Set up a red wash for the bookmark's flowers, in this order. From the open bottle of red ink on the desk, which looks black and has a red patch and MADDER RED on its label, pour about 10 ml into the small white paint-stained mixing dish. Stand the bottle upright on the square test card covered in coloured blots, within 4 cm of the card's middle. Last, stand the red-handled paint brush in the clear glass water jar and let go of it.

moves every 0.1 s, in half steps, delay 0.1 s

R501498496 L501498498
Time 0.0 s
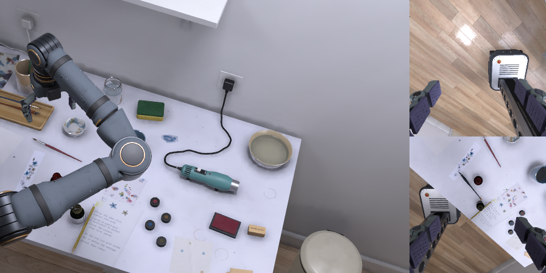C550 R444803499500600500587500550106e499775447 L276809408500600500587500550106e295729332

R502504501499504502500
R501520511494518507500
R501554529486544513500e491550518
R502600548474576520500e485576527
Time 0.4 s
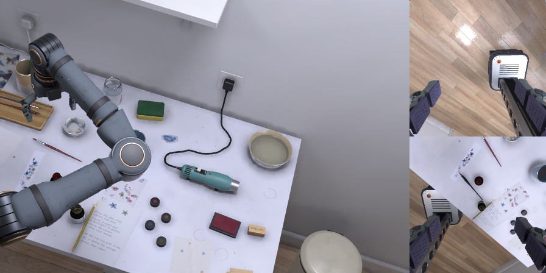C550 R444804500498600498589503546106e499776447 L276809408500600500587500550106e295729332

R506650557459604520500e479612525 L501500498
R513692551448624517500e470630519
R519718530440630507500
R522720502438622498500
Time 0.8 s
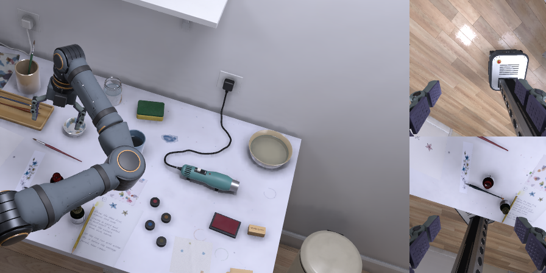C550 R445829509480596481598517486106e496791451 L276809408500600500587500550106e295729332

R522690481444600492500
R517634474459568491500
R509572482479536492500
R503526490493514496500
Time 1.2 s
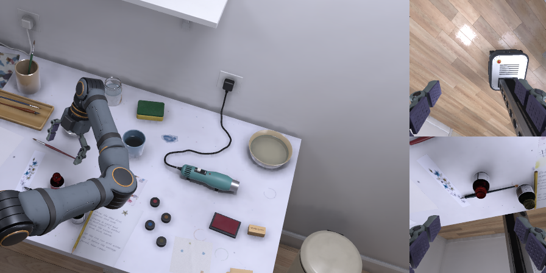C550 R448859507468588466575502434106e491810449 L276809408500600500587500550106e295729332

hold
hold
hold
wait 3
R502496494
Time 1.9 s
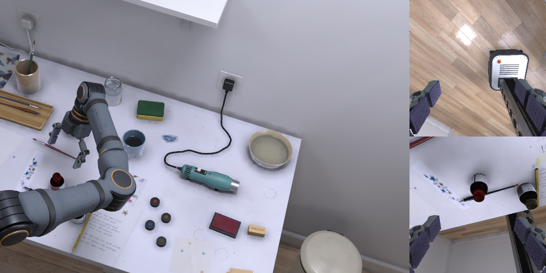C550 R448861507468588465573500432106e491811449 L276809408500600500587500550106e295729332

R502494494
hold
hold
hold
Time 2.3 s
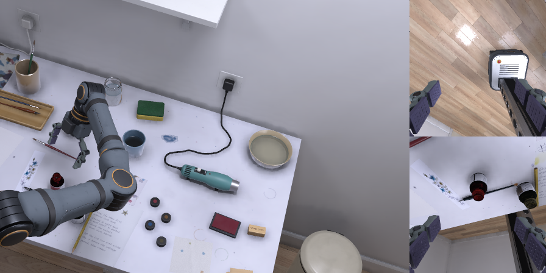C550 R448861506468588465573500432106e492810449 L276809408500600500587500550106e295729332

hold
R499508498e498514501 L501508496e499508502
R499524496e498530501 L501524496e499524502
R499542496e496548501 L501542496e499542502
R501554498e496558501 L499554498e499552504
R501556498e496560501 L499556498e499556504
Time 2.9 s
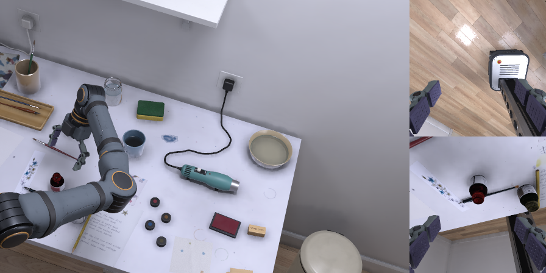C550 R448864506468588465573500432106e492814449 L276813408500600500587500550106e295732332

R501548498e499554502 L499548498e501552502
R501530496 L501532496e503534503
L501514496
R501500496
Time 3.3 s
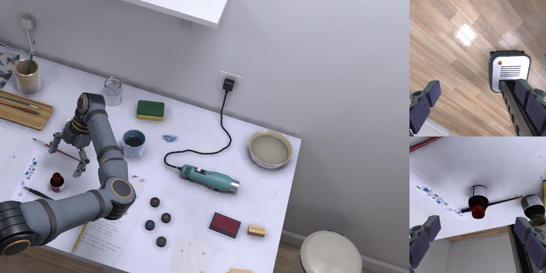C550 R448873507468588465573500432106e492822449 L276821408500600500587500550106e295741332

hold
hold
R497508495500500500492
R494518490500500500477
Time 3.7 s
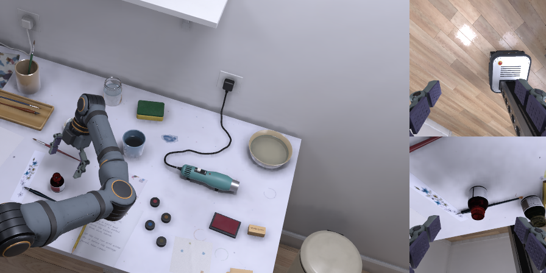C550 R448873506468588465573500432106e492823449 L276822408500600500587500550106e295741332

R490534485
R486546482500500500463
R485556479
R483560477
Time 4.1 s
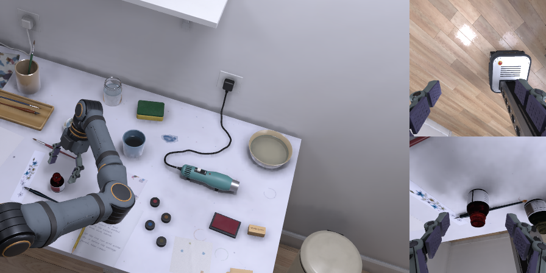C550 R447879504468588465573500432078e491825448 L276822408500600500587500550106e295741332

R485552479
R486542482502500499464
R489526487
R492516490
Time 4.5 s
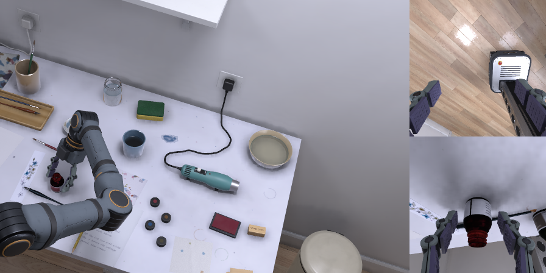C550 R444888502468588465573500432058e490830445 L276822408500600500587500550106e295741332

R496508493500500500500
hold
hold
hold
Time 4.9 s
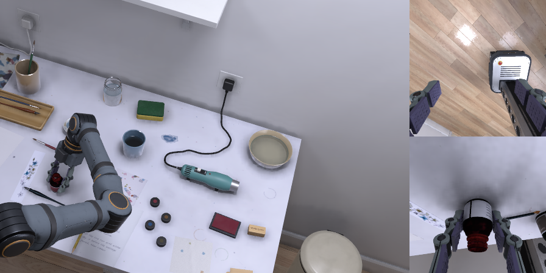C550 R443889501468588466573500432042e490831445 L276822408500600500587500550106e295741332

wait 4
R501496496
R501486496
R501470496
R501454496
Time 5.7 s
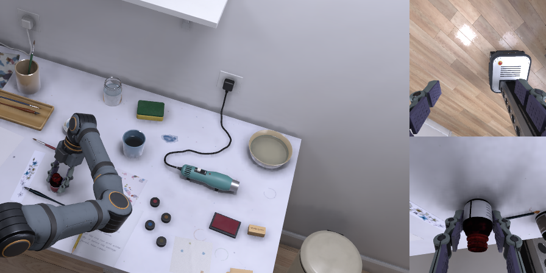C550 R443889501468588466573500432042e490831444 L276822408500600500587500550106e295741332

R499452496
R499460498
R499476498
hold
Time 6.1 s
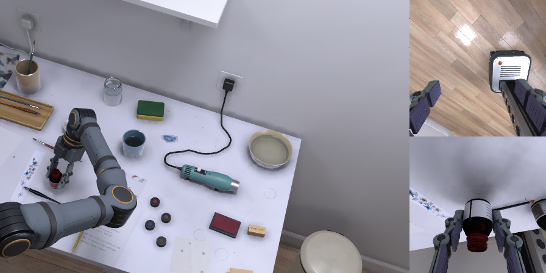C550 R443882500468588466573500432043e493825445 L276822408500600500587500550106e295741332

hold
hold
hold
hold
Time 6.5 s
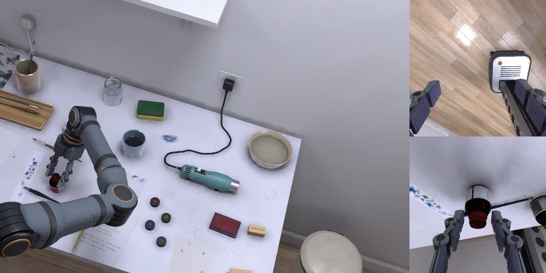C550 R443881501468588466573500432043e493824446 L276822408500600500587500550106e295741332

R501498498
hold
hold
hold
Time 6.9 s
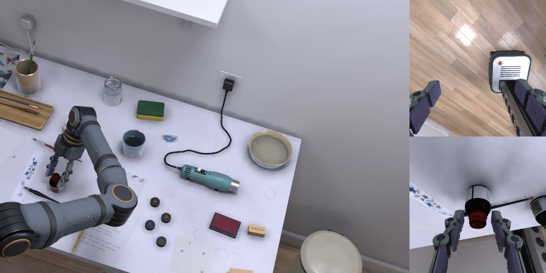C550 R443881501468588466573500432043e493824446 L276822408500600500587500550106e295741332

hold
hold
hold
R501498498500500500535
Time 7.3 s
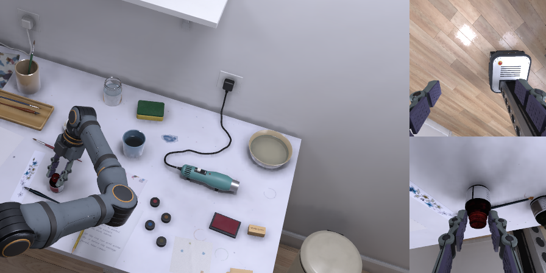C550 R443881501468588466573500432033e493824446 L276822408500600500587500550106e295741332

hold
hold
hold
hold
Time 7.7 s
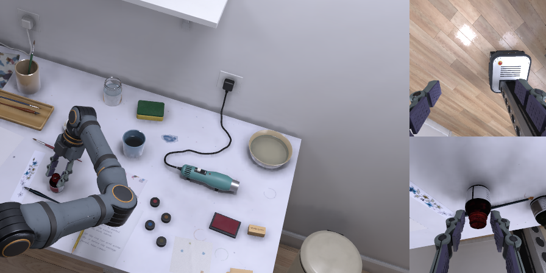C550 R443881501468588465573500432046e493825446 L276822408500600500587500550106e295741332

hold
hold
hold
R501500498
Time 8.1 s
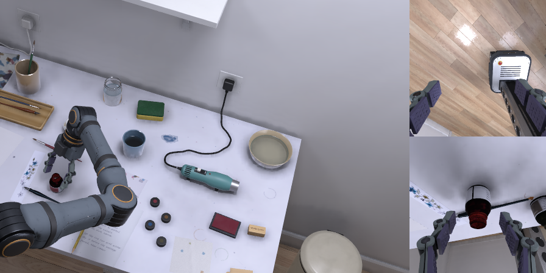C550 R443881501468588465573500432068e493825446 L276822408500600500587500550106e295741332

R499504498
R499512498
R499524496
R499532496
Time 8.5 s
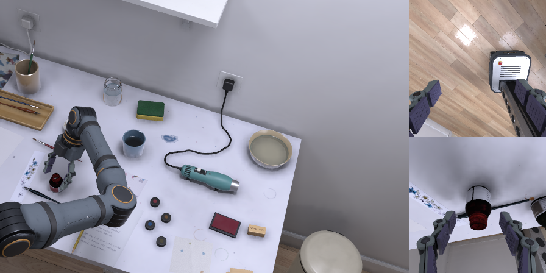C550 R443882501468588465573500432068e492826446 L276822408500600500587500550106e295741332

R499536496
R497530497500500500464
R497524497
R497514497
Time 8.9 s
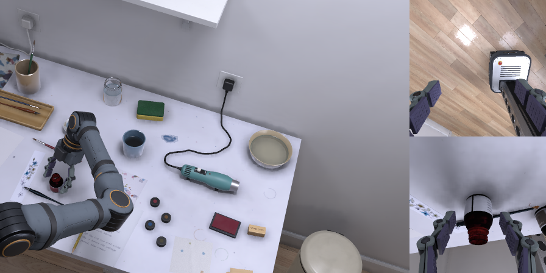C550 R443887500468588465573500432068e490830445 L276822408500600500587500550106e295741332

hold
hold
hold
hold
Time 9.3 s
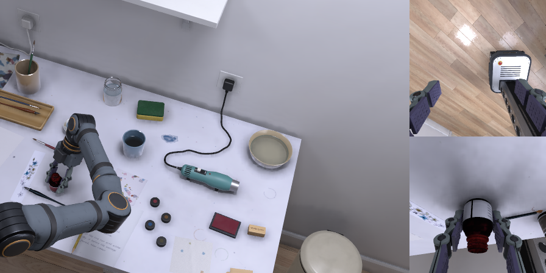C550 R442889500468588465573500432042e489832444 L276822408500600500587500550106e295741332

hold
hold
hold
R501496496
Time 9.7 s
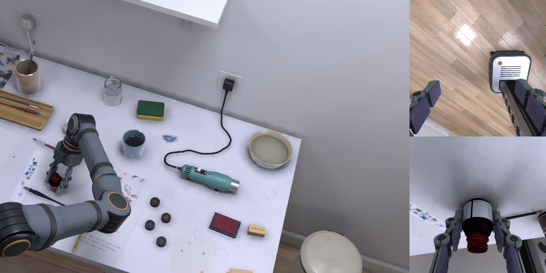C550 R442889500468588465573500432041e489832444 L276822408500600500587500550106e295741332

R503490497
R503478497
R503464497
R502458499
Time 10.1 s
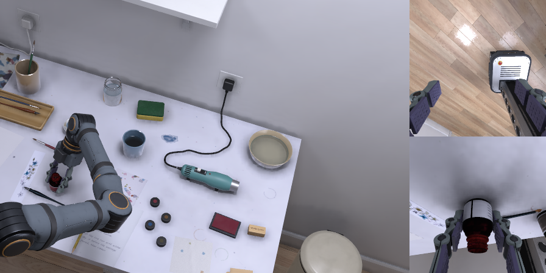C550 R443888500468588465573500432041e490831444 L276822408500600500587500550106e295741332

R502458499
R500468500
R500480500
hold
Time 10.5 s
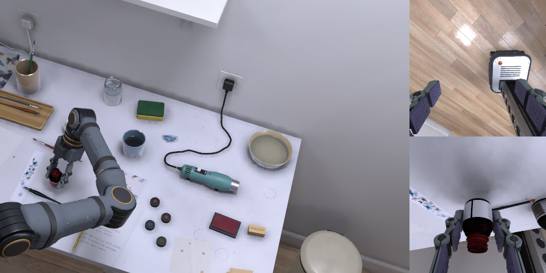C550 R443882500468588465573500432041e493826445 L276822408500600500587500550106e295741332

hold
hold
R502494509502504501500
R505492522502510501500
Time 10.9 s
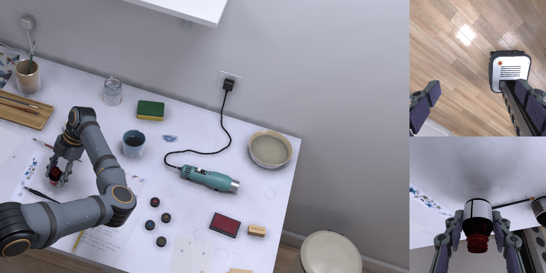C550 R443881501468588465573500432041e493825446 L276822408500600500587500550106e295741332

R507488545502518499500
R509488567503524497500
R513486590506530491500
R517484608512534487500
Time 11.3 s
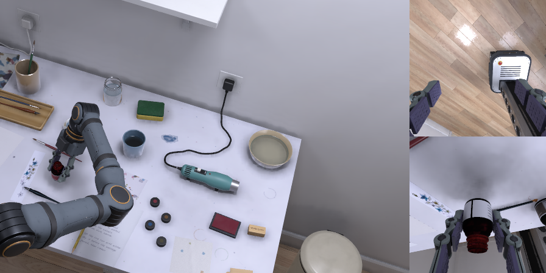C550 R444880507466588469567500426041e489828448 L276822408500600500587500550106e295741332

R521482615516534479500
R523482618519534474500
R523484616522534471500
R522488613522532471500
